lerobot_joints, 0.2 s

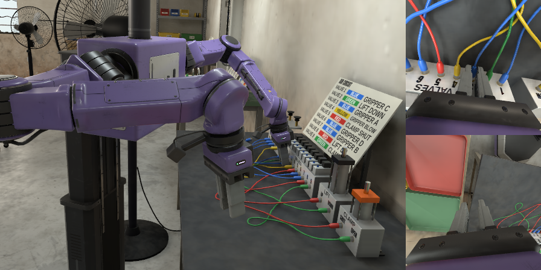R joints 143 91 41 122 -55 -100 17, 425 -361 213, 14 14 -98, -70 72 0, 23. L joints 119 73 30 116 -98 -62 90, 452 379 44, 25 10 -96, -39 92 0, 12. Torso joints 831. Base. Camera 554 -975 541, -29 91 -30, 95 32 5
{"right_j1.pos": 143.2, "right_j2.pos": 91.1, "right_j3.pos": 40.8, "right_j4.pos": 121.8, "right_j5.pos": -55.3, "right_j6.pos": -99.6, "right_j7.pos": 17.4, "right_grip.pos": 25, "left_j1.pos": 119.4, "left_j2.pos": 73.5, "left_j3.pos": 30.4, "left_j4.pos": 116.2, "left_j5.pos": -97.7, "left_j6.pos": -61.6, "left_j7.pos": 90.0, "left_grip.pos": 13, "t1.pos": 831.0, "forward.pos": 0.0, "left.pos": 0.0, "turn_left.pos": 0.0}

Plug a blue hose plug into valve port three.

{"right_j1.pos": 143.1, "right_j2.pos": 90.4, "right_j3.pos": 40.6, "right_j4.pos": 121.4, "right_j5.pos": -55.3, "right_j6.pos": -99.0, "right_j7.pos": 17.2, "right_grip.pos": 25, "left_j1.pos": 118.8, "left_j2.pos": 72.5, "left_j3.pos": 30.8, "left_j4.pos": 114.9, "left_j5.pos": -97.9, "left_j6.pos": -60.5, "left_j7.pos": 89.5, "left_grip.pos": 0, "t1.pos": 831.0, "forward.pos": 0.0, "left.pos": 0.0, "turn_left.pos": 0.0}
